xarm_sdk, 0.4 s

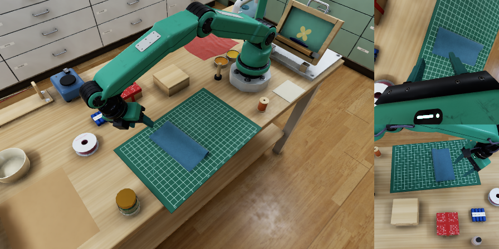R 391 364 100, -34 -32 -89, -94 16 30, 60. Camera 208 839 718, 4 -62 -79, -100 -8 1
arm.set_servo_cartesian([390.8, 364.4, 100.0, 161.0, -20.6, -92.7])
arm.set_gripper_position(460)

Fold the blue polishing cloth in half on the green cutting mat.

arm.set_servo_cartesian([393.6, 365.1, 114.9, 160.9, -20.8, -92.6])
